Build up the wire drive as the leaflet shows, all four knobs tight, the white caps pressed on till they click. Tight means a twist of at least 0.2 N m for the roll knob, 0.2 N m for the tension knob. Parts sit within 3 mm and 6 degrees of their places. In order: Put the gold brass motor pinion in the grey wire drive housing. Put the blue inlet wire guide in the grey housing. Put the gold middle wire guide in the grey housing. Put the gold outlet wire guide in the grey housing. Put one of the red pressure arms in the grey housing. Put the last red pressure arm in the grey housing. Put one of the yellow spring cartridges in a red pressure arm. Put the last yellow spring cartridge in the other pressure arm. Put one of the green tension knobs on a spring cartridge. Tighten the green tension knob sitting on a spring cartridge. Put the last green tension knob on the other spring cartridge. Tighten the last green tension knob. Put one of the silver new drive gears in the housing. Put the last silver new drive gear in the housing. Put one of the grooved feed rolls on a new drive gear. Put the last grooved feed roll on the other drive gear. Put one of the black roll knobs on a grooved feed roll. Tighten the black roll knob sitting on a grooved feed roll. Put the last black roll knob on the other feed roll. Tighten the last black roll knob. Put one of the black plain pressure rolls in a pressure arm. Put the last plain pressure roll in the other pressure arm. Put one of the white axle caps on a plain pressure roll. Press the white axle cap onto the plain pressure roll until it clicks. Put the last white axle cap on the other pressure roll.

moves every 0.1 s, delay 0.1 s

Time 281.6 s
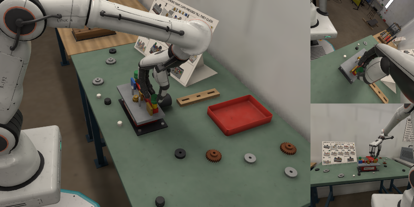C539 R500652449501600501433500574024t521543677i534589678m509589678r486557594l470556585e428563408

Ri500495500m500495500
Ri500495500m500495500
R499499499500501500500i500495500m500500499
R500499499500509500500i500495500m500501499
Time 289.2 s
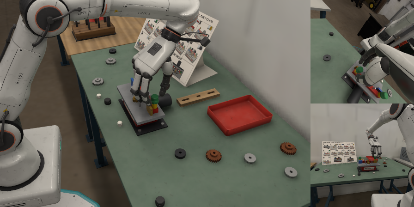C539 R500652448499600503426501433045t521533677i533599678m509599678r486557594l469556585e433569424

R499498499499451499500
R499498499499451500500
R499498499499450499500
R499498499500451499500
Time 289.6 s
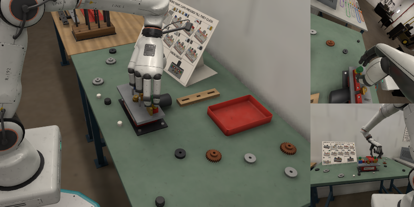C539 R501652448498600501492501400045t521533677i533599678m509599678r486557594l469556585e418561422

R498498499500452499500
R499498499500451499500
R499499499501451499500
R499499499501452498500
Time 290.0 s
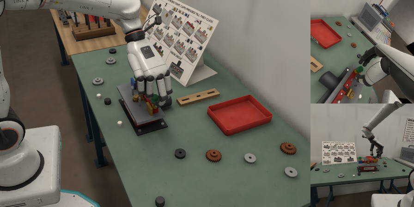C539 R501652448497600499562501421045t521533677i533599678m509599678r486557594l470556585e401555409

R498498499501452498500
R498498499501459498500
R499498498502467499500
R499499499502471499500
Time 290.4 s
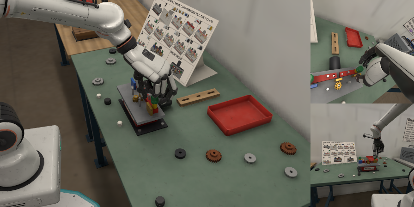C539 R501652448499600498598501479045t521533677i533599678m509600678r486557594l469556585e385554398

R500499499501475499500
R500499498501478499500
R500499499501480499500
R500499499501481499500
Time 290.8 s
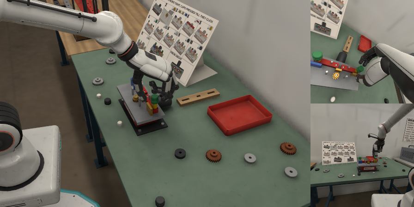C539 R501652449499600498598501519045t521533677i533599678m509599678r486557594l470556585e380555396

R500499499501482500500
R500499498502482500500
R500500499502481500500
R501500499501480500500
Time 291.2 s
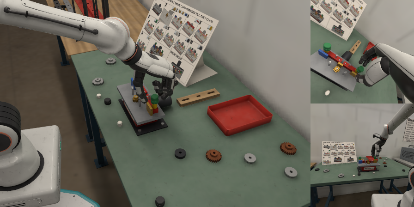C539 R501652449500600498589501546045t521533677i533599678m509599678r486557594l470556585e380555398

R501499500501479500500
R500499500501477500500
R500499499501475501500
R500500499501473501500
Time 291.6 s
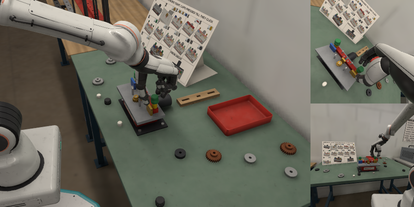C539 R501652449502600498569500572045t521533677i533599678m509599678r486557594l470556585e385554400

R501500499501469501500
R500500499500464501500
R501500499500460501500
R500500499500456501500
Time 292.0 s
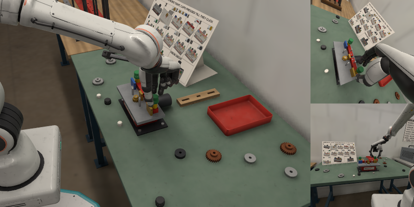C539 R500652449502600499528500596045t521533677i533599678m509599678r486557594l470556585e398555402

R500501499500454502500
R500501499500456503500
R501501499500461503500t500503500i500497500m500496500
R500500499499469502500t500505500i500496500m500495500
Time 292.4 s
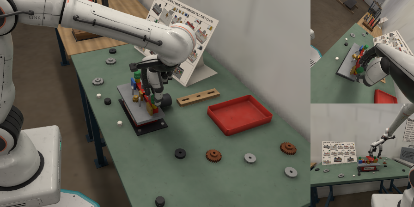C539 R500652449503600501462500592045t521533677i533599678m509599678r486557594l470556585e419559405

R499500500499478502500i500496500m500495500
R499500500499489502500t501500500i501500500m500499500
Rt501503499i500499500m500498499r500500499l501500499
Rt500502500i500498500m500499500r500501500l501500500
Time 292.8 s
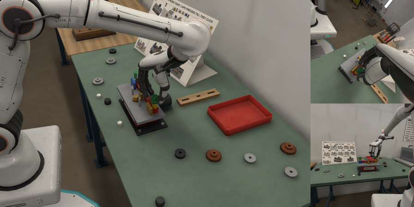C539 R500652449502600502433500574036t521538677i534595678m509594678r486557594l470556585e428563408

R499499499i499499500m500498500
R499499499500500500500i500498500r500500501
Rt500504500i500496500m500495500
hold
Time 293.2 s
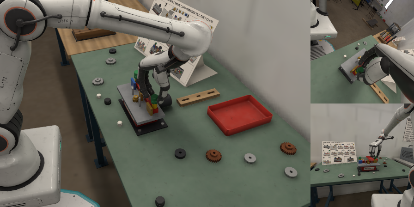C539 R500652449501600501433500574032t521540676i533593678m509592678r486557594l470556585e429563408

Rt500504500i500496500m500495500
Rt500503500i500496500m500495500
Rt500504500i500496500m500495500
Rt500499500i500495500m500495500
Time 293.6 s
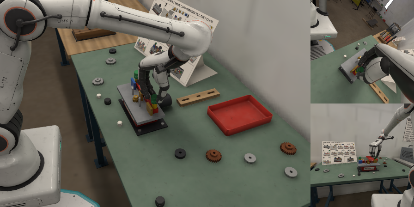C539 R500652449501600501433500574022t522544677i534588678m509586678r486557594l470556585e429563408

Ri500496500m500500499
R499499499500502500500i500495500m500501499
R499499499500509500500i500495500
R499499499500518500500t500501500i500499500
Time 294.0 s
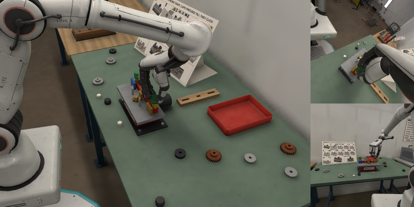C539 R500652449501600501435500576021t522542677i534583678m509586678r486557594l470556585e428563408

R499499499500527499500t500506499i499499499m500498499r500500499l500500499
R499499499500533499500t501510497i499497498m500495498r500500496l500500496
R499499499501538499500t501512497i499495498m500494498
R499499499501540499500r500500496l501500496
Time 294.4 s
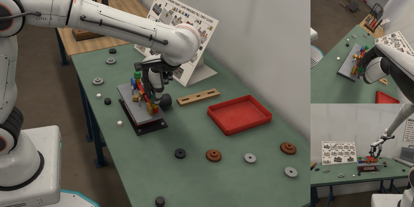C539 R500653449500600499472501596017t521545676i533582678m509585677r486557591l470556582e419559405

R499498499501541498500m499494498r500500496l501501496
R499498499500540498500r500500496
R498498499500538498500r500501496l500501497
R499498499500535498500i499494498r500501496l500501497
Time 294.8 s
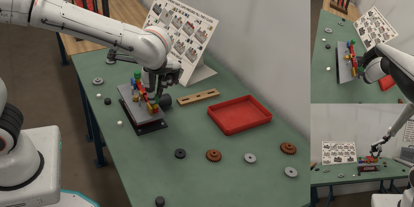C539 R500653449499600499533501594016t521546676i534582678m509585677r486557587l470557578e401555402

R499498499500531498500
R499498498500528498500r499501496l500501497
R499498499500525498500
R499498499499522499500
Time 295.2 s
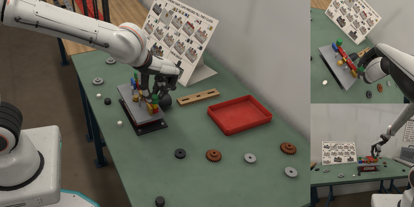C539 R501653449500600500572501570016t522547676i534582678m509586678r486558582l470558574e387554400

R499498498499520499500r500502498l500501499
R499498498499519499500
R499498499499518499500
R499498499499517499500t500508498m500493497r499502499
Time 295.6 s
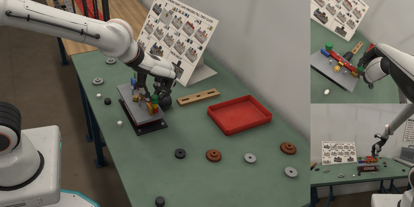C539 R501653449500600499589501545016t522547676i534583678m509586678r486560580l469559573e381555398

R499498498499516499500
R499499498500517500500
R499499499500518500500
R499499499499520500500
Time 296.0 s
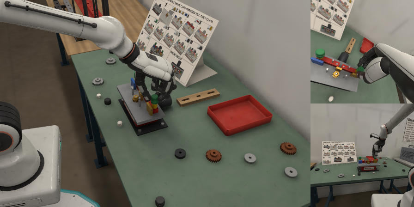C539 R501653449500600500598500521016t522547676i534583678m509586678r485561579l469560573e380555396

R499499499499523500500
R499499498499527500500
R499498498499532500500
R499498499498537500500
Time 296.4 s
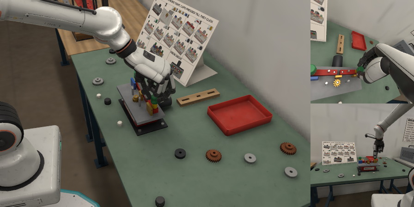C539 R501652449500600500599500483016t522547676i534583678m509586678r485561579l469560573e383555396

R499498499498540501500
R499498498499541501500
R499499498499541501500
R498499498499541501500
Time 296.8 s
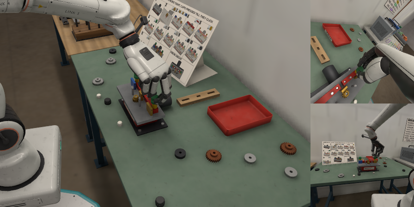C539 R501652448500600500570500429016t523546676i534583678m509585677r485561579l469560573e395554404

R498499498499540501500
R498499498499541502500
R498499498500541502500
R498499498500541501500
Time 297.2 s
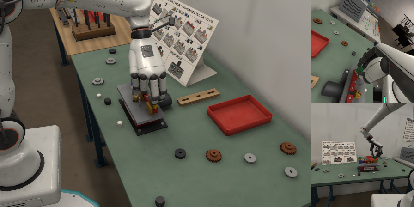C539 R501652448500600500515500401016t523546676i534582678m509584677r485561579l469560573e410558417

R498498498500541501500
R498498499500541502500
R498498499501540502500
R498498499501541501500
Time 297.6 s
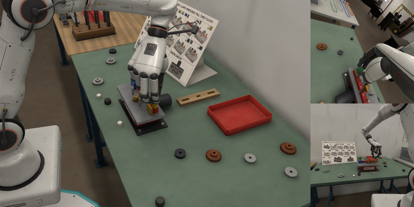C539 R501652448500600500454500411016t523546676i534582678m509584677r485561579l469560573e425565424

R498499499501541501500t498510497
R498499499501540501500
R498499499501540500500
R498499499501540500500
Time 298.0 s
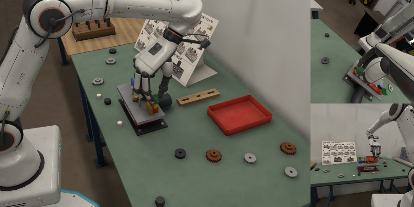C539 R500653448500600500411500455016t522545676i534582677m509584677r485561579l469560573e436570424

R498498499501538500500
R498498500502534500500
R498498500502527500500
R498498499502520500500
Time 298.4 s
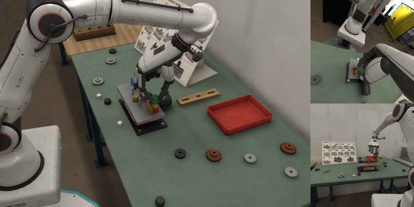C539 R500653448500600500400500508016t521545676i534581677m509584677r485561579l469560573e439570418

R498498500502510499500
hold
hold
Rt501508498i499497499m500497499
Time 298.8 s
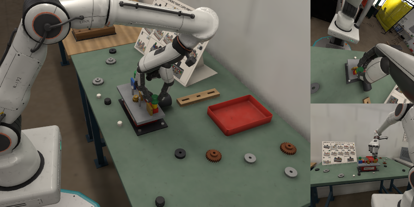C539 R500652448500600501403500522016t520545676i534581677m509584677r485561579l469560573e437569416

Rt500502500i500499500m500499500
Rt500499500i500501500m500501500
Rt500499500i500501500m500501500
Rt500498500i500502500m500502500
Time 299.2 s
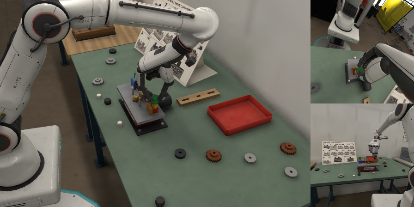C539 R500652448500600501402500522019t521543677i534582678m509585677r485561579l469560573e437569416

R499499499500500500500t500498500i500502500m500503500
Rt500494500i500509500m500507500r500499502l500499502
Rt500490500i500515500m500512500r500498506l501497504
Rt500493500r500498504l501497508
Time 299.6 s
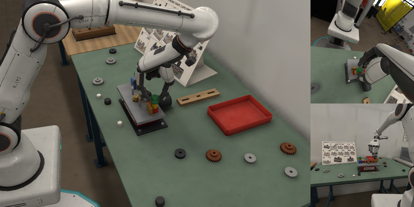C539 R500652448500600501402500522030t521539677i534589678m509590677r486560581l469559574e437569416

Rt501497500m500506501r500498509l500499505
Rl500499503
Ri499501500m500501500r500499506l501500502
Rr500500503l501500502
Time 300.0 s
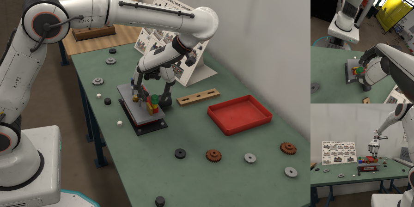C539 R500652448500600501402500522044t521533677i534599678m509599678r486557590l469556580e437569416

Rr500500503l501500502
R499500499500498500500l500500503
R500500499500490500500
R500500500500480500500l500499502
R499499500500470500500l501499501
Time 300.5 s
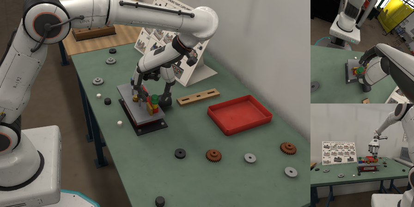C539 R500652448500600501401500515044t521533677i533599678m509599678r486557594l469556584e438569416

R499500499500463500500
R499500500499457500500
R499500500499452500500
R499499500499451500500
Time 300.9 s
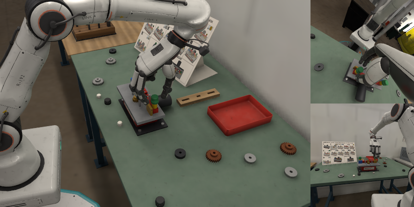C539 R500653448500600503407501463044t521533677i533599678m509599678r486557594l470555585e437570422

R499499499498451499500
R499499499498451499500
R499498499499451499500
R499498499499451500500
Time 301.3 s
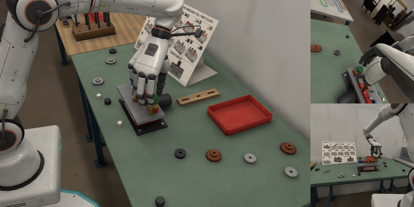C539 R500653448499600501458501409044t521533677i533599678m509599678r486557594l470555585e426565424

R499498499499451499500
R499499499500451499500
R499498499500451499500
R499498499500451499500
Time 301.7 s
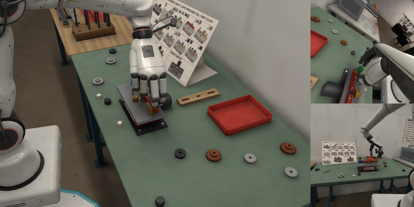C539 R501653448498600500530501405044t521533677i533599678m509599678r486557594l470555585e409558416

R498498500501451499500
R498499499501452499500
R499499499501453498500
R499498499502460498500
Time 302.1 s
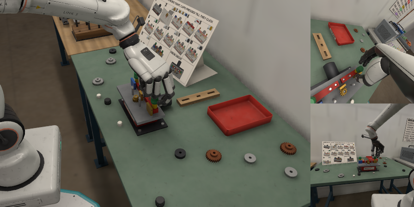C539 R501653448497600498587501450044t521533677i533599678m509599678r486557594l470555585e392554402

R499498499502468499500
R499498499501472499500
R500498499501476499500
R500499498502478499500
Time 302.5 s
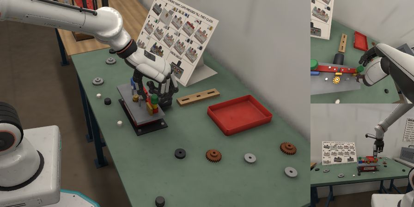C539 R501653449499600498600502501044t521533677i533599678m509599678r486557594l470555585e382555396

R501499498502480499500
R500499498501481499500
R500499499501481499500
R500499499501481500500
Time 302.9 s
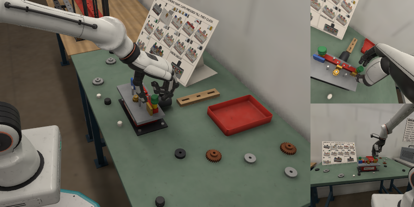C539 R501653449500600498594501533044t521533677i533599678m509599678r486557594l470555585e380555397

R500500499501481500500
R500500499501481500500
R500499499501480500500
R501499500501477500500
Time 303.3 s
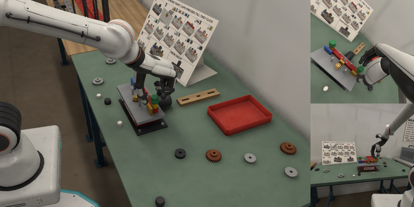C539 R500653449501600498581500559044t521533677i533599678m509599678r486557594l470555585e382555399

R501499500501475501500
R501499499501473501500
R500500498501469501500
R500500499501464501500
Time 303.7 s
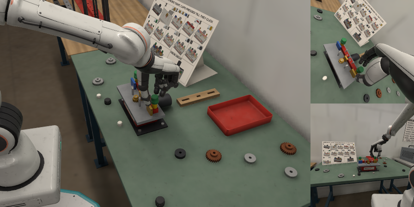C539 R501652449502600499553500585044t521533677i533599678m509599678r486557594l470555585e391554401

R501500499500460501500
R501500499500456501500
R500500499500454502500
R500501499500456502500
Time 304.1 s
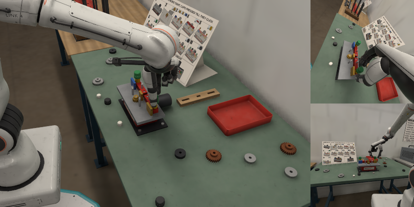C539 R500652449503600500496500600044t521533677i533599678m509599678r486557594l470555585e408556403

R500501499500461502500t500504500i500498500m500497500
R500501499499469502500t500506500i500496500m500496500
R500500499499478502500m500496500
R500500500499488502500i500496500m500497500
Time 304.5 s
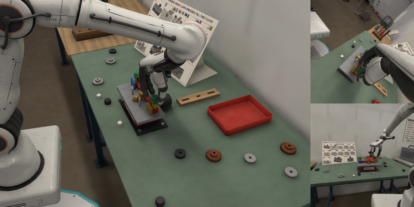C539 R500652449503600502441500581039t522537677i533597678m509597678r486557594l470555585e425561407

Rt500502499i501500500m500499500
R499500499t500506499i500498500m500498500r500500497l500501498
Rt500501500i500501500m500500501r500499500l500501500
Rt500503500i500498500m500498500r500500499l500500499
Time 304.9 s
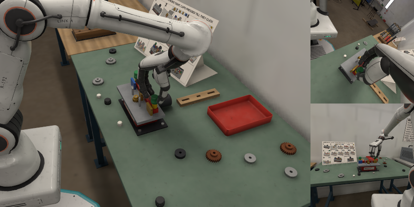C539 R500653449501600501432500574032t522541676i534595678m509594678r486557593l470555584e429563408

Ri500496500m500496500r500500501l500499501
Rt500503500m500495500
Ri500496500m500495500r500500501
Rt500498500i500496500m500495500
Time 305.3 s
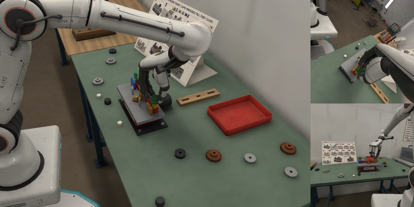C539 R500653449501600501433500574025t522544676i534591678m509590678r486557593l470555584e429563408

Ri500496500m500495500
Ri500496500m500495500
Ri500496500m500500499
Ri500496500m500501499
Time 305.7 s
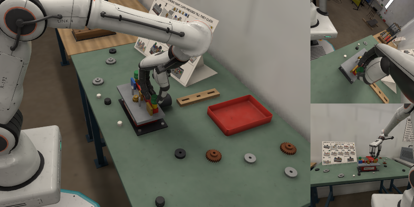C539 R500653449501600501433500574022t522542676i534586678m509585678r486557594l470555585e429563408

Ri500495500
Ri500495500
Rt500503500i500499500m500499500
Rt500507499i499498499m500497499r500501497l501501497
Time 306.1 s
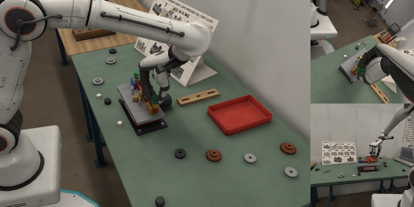C539 R500653449501600501433500574021t522542676i534582678m509586678r486557594l470555585e429563408

Rt501512497i499496497m500495498r500500496l501501496
R499499499500502500500t500506498i499497498m500497498r500500496
R499499499500509500500t500507499i499495499m500495499r500500496l501501496
R499499500500518500500r500500496
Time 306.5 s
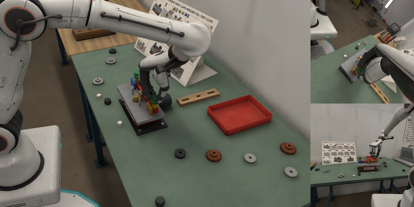C539 R500653449501600501433500575017t522545676i534582677m509585677r486557590l470556581e428563408

R499499500500527500500t501507499i499495499r500501496l501501497
R499499499500534499500t502509498i499495498r500501496l500501497
R499499499501538499500t502511497i499495498m499495498r500501496l500501497
R499499499501540498500m499494497r500501496l500501497
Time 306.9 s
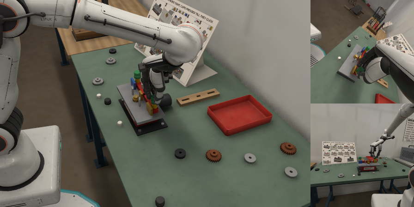C539 R500653449500600499467501594017t521545676i534582678m509585678r486558585l470557577e419559405

R499499499500541498500r500501497l500501497
R499499499500540498500i499494498r499501497
R499498499501538498500m500494498r499502498l500501498
R499498499501535498500
